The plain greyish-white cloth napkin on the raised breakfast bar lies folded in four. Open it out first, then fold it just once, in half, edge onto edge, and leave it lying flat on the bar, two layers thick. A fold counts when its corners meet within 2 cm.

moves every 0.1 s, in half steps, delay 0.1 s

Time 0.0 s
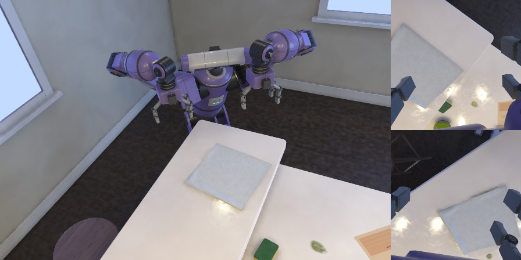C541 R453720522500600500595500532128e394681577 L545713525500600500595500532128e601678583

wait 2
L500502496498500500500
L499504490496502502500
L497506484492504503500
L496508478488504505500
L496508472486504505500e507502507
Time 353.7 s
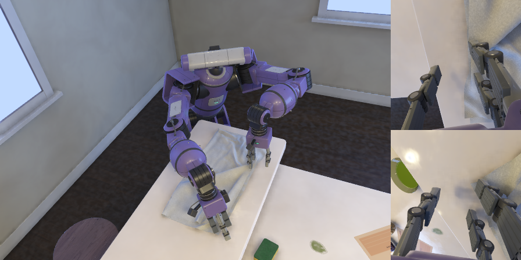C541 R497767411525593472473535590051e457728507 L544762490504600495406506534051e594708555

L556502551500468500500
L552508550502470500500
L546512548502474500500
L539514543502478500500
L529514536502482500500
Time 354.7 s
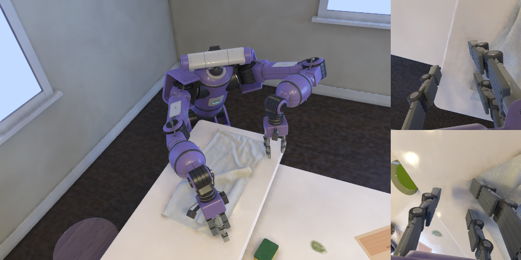C541 R497768410525592471473535590050e456728507 L563767508505600496400505499051e615708574

L500516498
L500514500
L500512500
L500508500
L500506500
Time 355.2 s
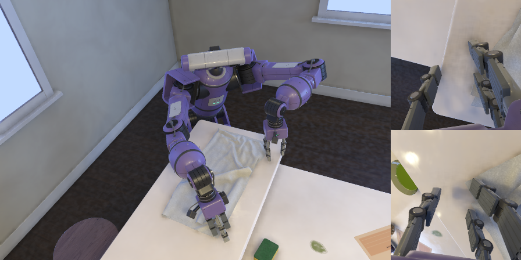C541 R497768410525592471473535589050e456729506 L563770508505600496400505499051e616710573

L500506502
L502506504
L505506508
L507506513
L509506515
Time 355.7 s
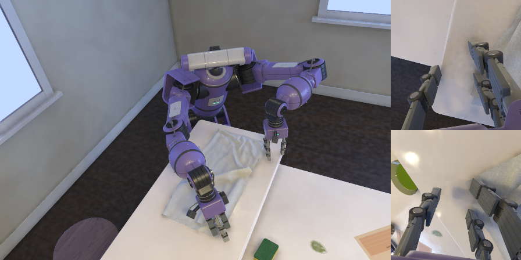C541 R497768410525592471473535590049e456729507 L563770509505600496400504499051e616710574

L509506515
R500502498 L507506515
L507506515
L509506515
L507506515
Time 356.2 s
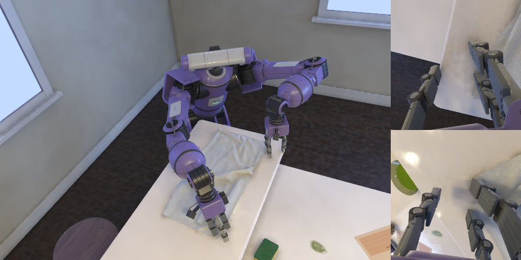C541 R497768410525592471473535590049e456729506 L565770513504600496400504499051e619710577

L507506513
L507506511
L507506511
L505506508
L504506504
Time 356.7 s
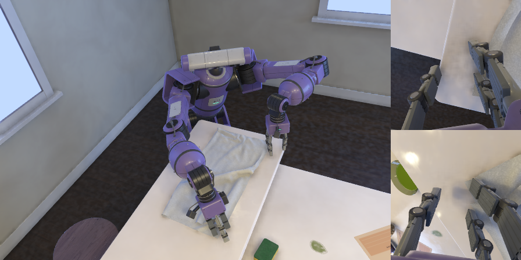C541 R497768410525592471473535590049e456729507 L566770516504600496400504499051e621710580

hold
hold
R500498500 L502502500
R500494498 L502500500
R500488498 L502496500
R502482500 L500492500
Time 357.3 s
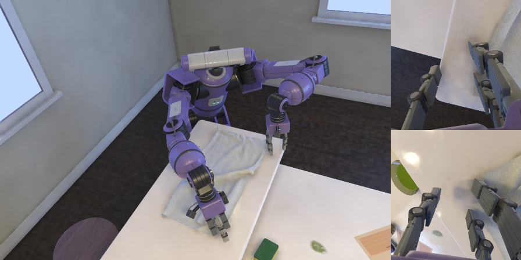C541 R497767410525592471473535590050e456728507 L566770517505600497400505499051e621710581

R506472500498500500500 L496488502
R512468501 L494488502
R524472504498500500500 L490492503
R535482509498500500500 L486498505
R539496519498500500500 L486504505
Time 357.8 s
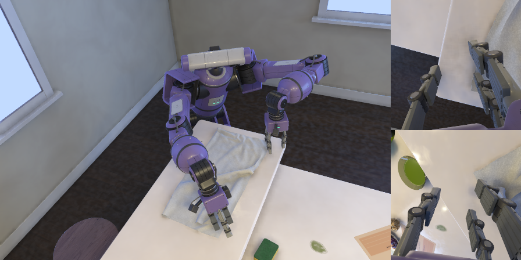C541 R501760411526592470473537589051e460724507 L565768517505600496400505499051e620709580

R536506527498500500500 L488508501
R526516528498500498500 L492512499
R518520526498500498500 L498512500
R507522517 L502508500
R502518506 L502504500
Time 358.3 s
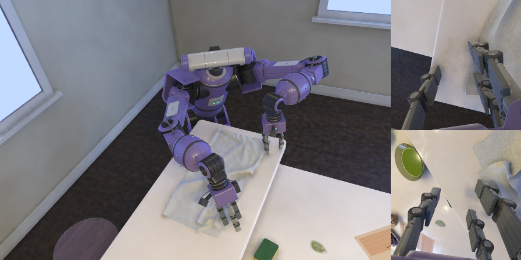C541 R508763417526591468473539588051e451728507 L563770518505600496400505499051e620710579

hold
hold
hold
hold
R500506500 L500504500
R500512500
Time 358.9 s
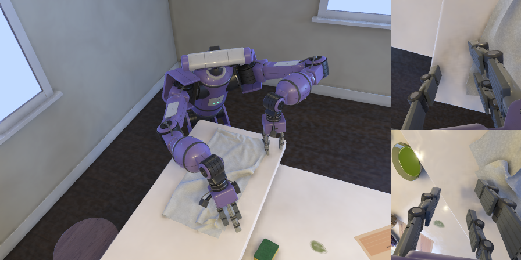C541 R508765417526591468473539588051e449729507 L563770518505600496400505499051e620710579

R500514500
R498512500
R498510500
R500510500
R498510496
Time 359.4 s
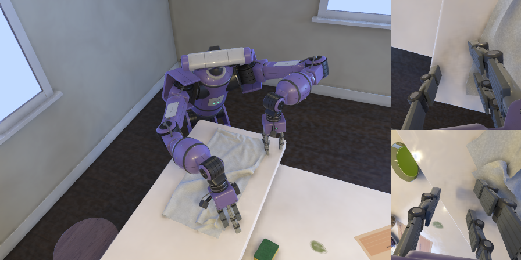C541 R508767418526591468473539588051e448731507 L563770518505600496400505499051e620710579

R497508492
R495506490
R493502487
R491502487
R491504487
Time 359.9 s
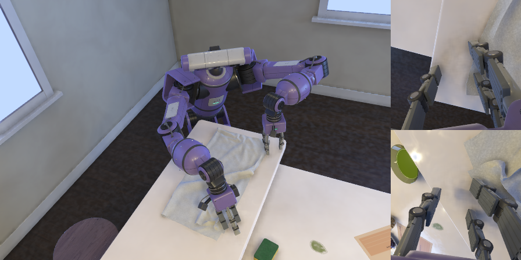C541 R507768416526591468473538588050e450731507 L563770518505600496400505499051e620710579

R491504485
R489504485
R489504485
R491502485
R493502487
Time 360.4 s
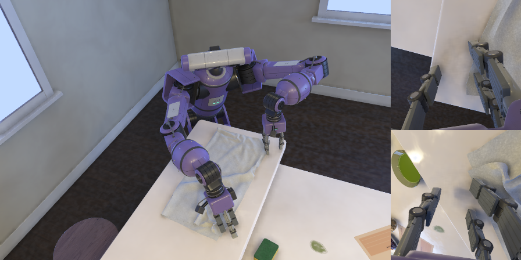C541 R504768413526591468473538588050e452730506 L563770518505600496400505499051e620710579

R493502489
R493504489
R495504492
hold
hold
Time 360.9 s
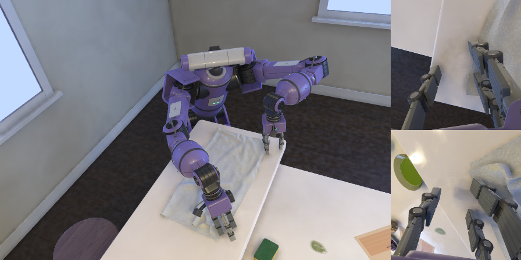C541 R502768410526591468473538588050e455729506 L563770518505600496400505499051e620710579

hold
hold
R500500500
R502498500
R502494500
R502492502
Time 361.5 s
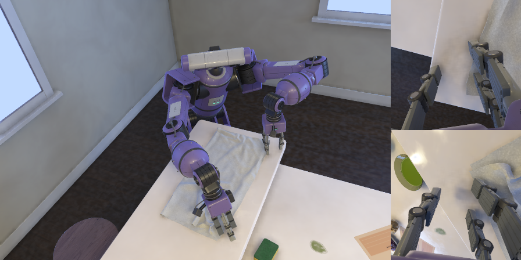C541 R502767410526591468473538588050e455729506 L563770518505600497400505499051e620710579

R502484502
R500476506
R496470520504500502500
R493468536508500505500
R494470552510498505500 L502502500500500498500
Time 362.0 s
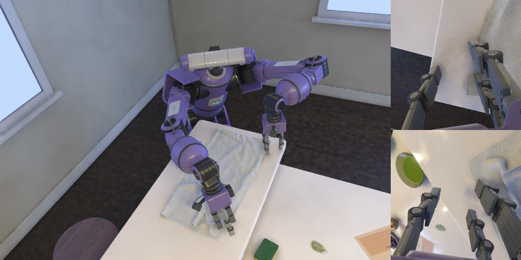C541 R502762414525592470473537589051e454727507 L563770518505600497400505499051e620710579

R491476567511498507500
R487480583513496509500
R486484593513496509500 L500502500
R486490601515496511500
R486494603515496511500
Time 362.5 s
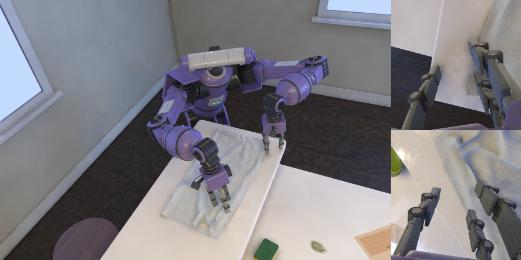C541 R499756435518596479469526591051e439724509 L563770518505600497400505499051e620710579

R486496603515496511500
R484496605517496511500e463488513
R486496605517496511500e465484515
R486494605515496513500e473488512
R488496603515496513500e473482514 Le498494502
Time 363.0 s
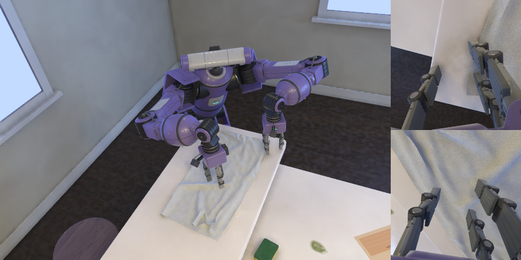C541 R496754463508599491464511592051e426722513 L563770518505600497400505499051e620710579

R490496604515494511500e472474518
R496496604515494509500e476462520
R502502602515494509500e487468515
R510504601515494509500e498484506
R518506602513492507500e504476506
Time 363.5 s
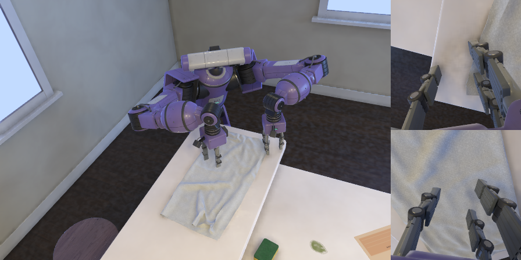C541 R495754494498600504458495591051e420714518 L563770518505600497400505499051e619709579

R524506602513492507500e510476503
R526506602513492507500e518488495
R528508601514490505500e524482496
R530510601514490505500e524474498
R530510601512492505500e533478495
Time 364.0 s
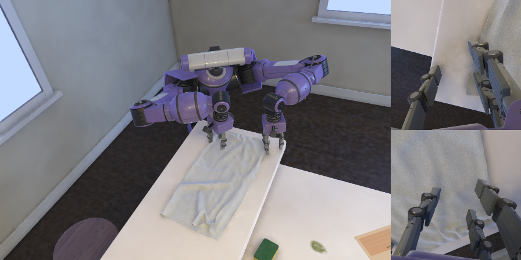C541 R501756519492599513452485586051e423710518 L563770518505600497400505499051e619709579

R530512599512492505500
R529516593512492505500
R527520586510494503500
R524524572508496503500
R520522556
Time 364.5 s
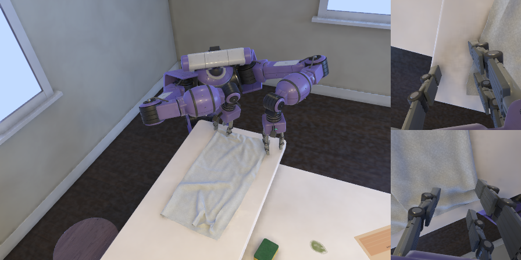C541 R509760544486597520447476582051e433706516 L563770518505600497400505499051e619709579

R515518537504498500500
R508516523
R505520512
R502522502
R500518500
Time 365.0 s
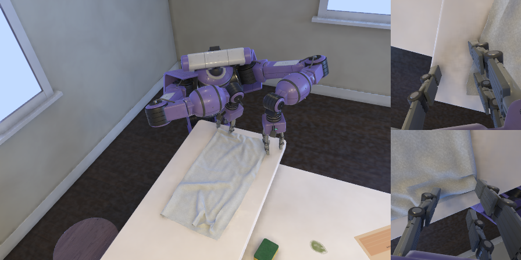C541 R511766551485597521447474580051e440707514 L563770518505600497400505499051e619709579

R500516500
R500514500
R500510498
hold
R500502500
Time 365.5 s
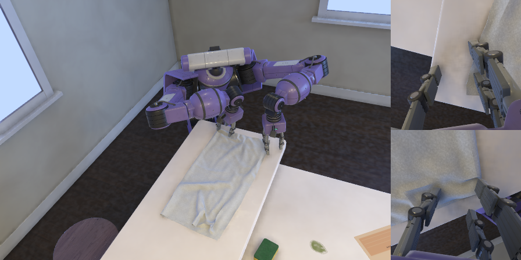C541 R511769551485597522447474580051e440709513 L563770518505600497400505499051e619709579

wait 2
R496502502
R494502504
R487502507
R483502509
R481502511
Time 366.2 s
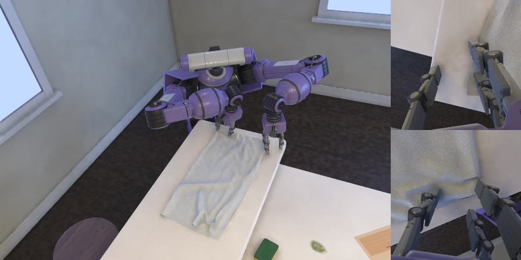C541 R510769552486597521447474581051e438709513 L563770518505600497400505499051e619709579

R479502510
R477502512
R473502516
R471502516
R469502516
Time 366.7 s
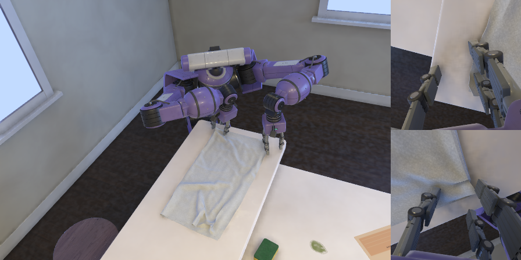C541 R504769555486597521447474581051e433709515 L563770518505600497400505499051e619709579

R469502516
R471502516
R473502516
R475502514e475494510
R475502512e477492512
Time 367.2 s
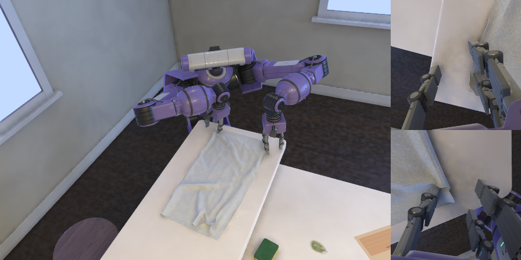C541 R497769559486597521446475581051e426708518 L563770518505600497400505499051e619709579

R477502512
R481502511
R485502509
R488496505
R492488501
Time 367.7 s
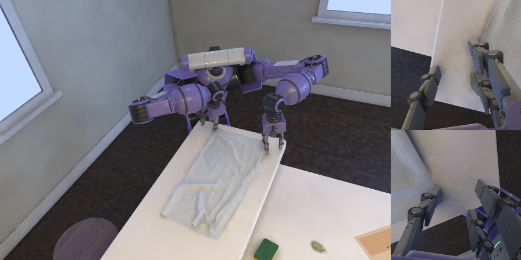C541 R491769563486597521446474581051e420707521 L563770518505600497400505499051e619709579

R496474498
R499464490500500500500
R498466472496504498500
R498472454492506495500
R495474437491508493500
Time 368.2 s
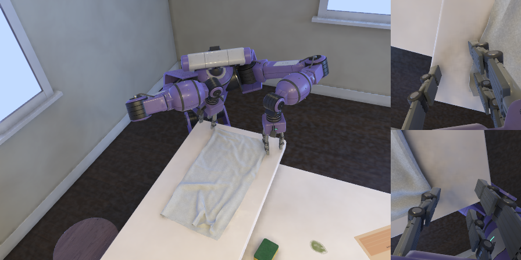C541 R490762560487597521447476581051e417705523 L563770518505600497400505499051e619709579

R494474425489510493500
R491476415489510491500
R490478405489510491500
R490484399489508491500
R492490397489508491500e473506516
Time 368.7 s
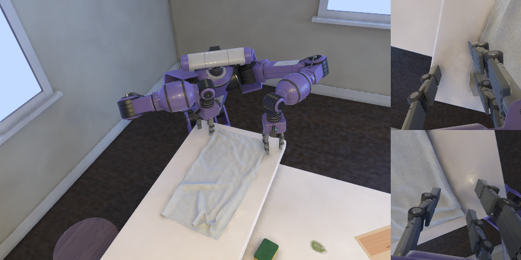C541 R488755539496599512453487587051e407707529 L563770518505600497400505499051e619709579

R490494397489508491500
R490494397491508489500
R488496395491508489500
R488498395491508489500
R490498397489508489500
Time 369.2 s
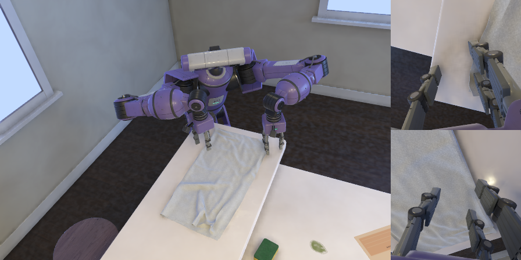C541 R484753508507600504460499592051e402711531 L563770518505600497400505499051e619709579

R490496397489506491500
R490496395491506491500
R490498395491508489500e513502489
R488500395491508491500
R486500397491506493500
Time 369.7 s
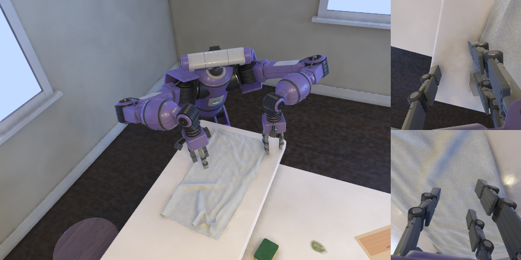C541 R481752483515599497466508594051e403712529 L563770518505600497400505499051e619709579

R484504396492504495500
R482506398494502496500
R480508398494502498500
R478508400
R478510402494500500500
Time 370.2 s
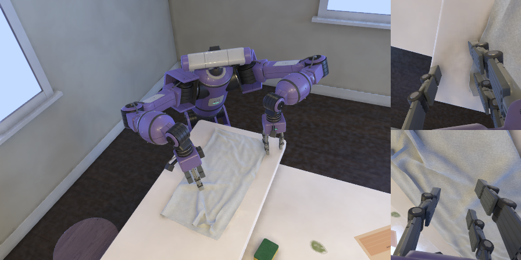C541 R475752452520598492470514594051e414716521 L563770518505600497400505499051e619709579

R479510408
R482510420
R487508435
R492506453496502502500
R494504471
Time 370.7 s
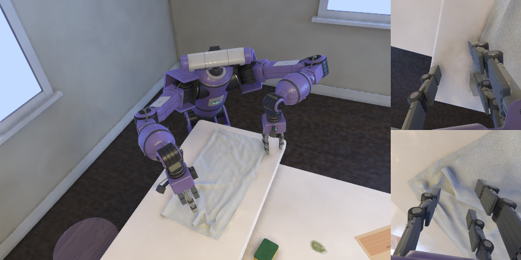C541 R469754433521597491470515594051e427717514 L563770518505600497400505499051e619709579

R499502486
R500500494
hold
hold
hold
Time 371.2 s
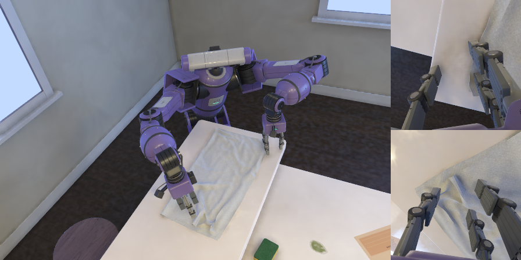C541 R469755429520597489470517594051e431717513 L563770518505600497400505499051e619709579

L500500500
L500496500
L500490498
L500482498
L494474498
L487470493
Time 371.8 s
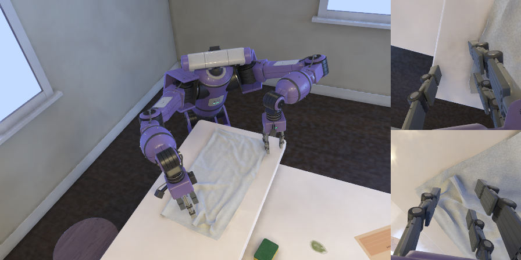C541 R469755429520597489470517594051e431717513 L563768518505600497400505499051e619708579

L479474488
L477480486
L483490491
L494496496
hold
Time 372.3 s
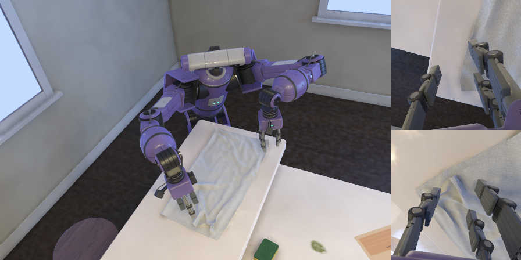C541 R469755429520597489470517594051e431717513 L558762515506600497400506499051e615706575

hold
hold
hold
L501516508
L505530514
L507532515
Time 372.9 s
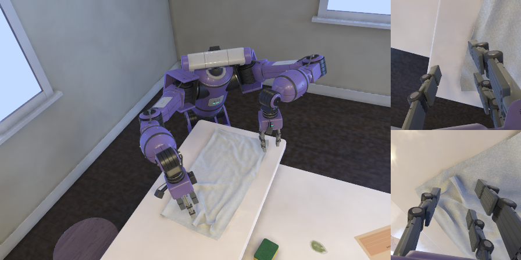C541 R469755429520597489470517594051e431717513 L558763516506600497400505499051e616706576

L507526513
L505520510
L507512509
L515506511
L521502514
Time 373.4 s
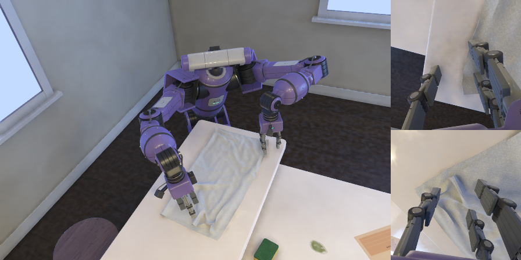C541 R469755429520597489470517594051e431717513 L560770519505600497400505499051e619709578

L523500514
L523500514
L521500514
L517500511
L511502507
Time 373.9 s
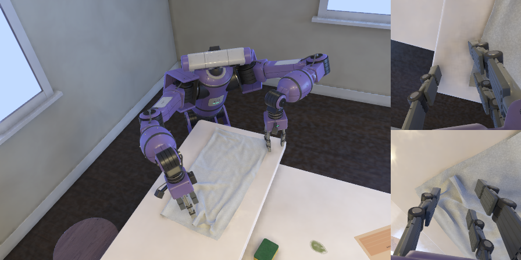C541 R469755429520597489470517594051e431717513 L566770523505600497400505499051e623710584

L506504504
hold
L502504500
hold
hold
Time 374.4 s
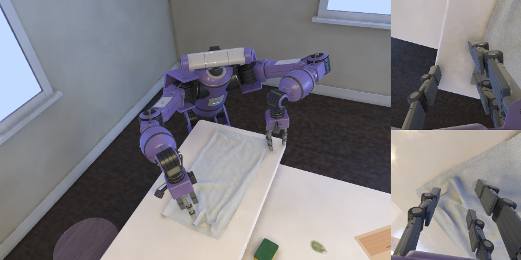C541 R469755429520597489470517594051e431717513 L567770524505600497400505499051e624710585

L500500500e498490502
L500498500e498490502
L500492500
L500486500
L496478496
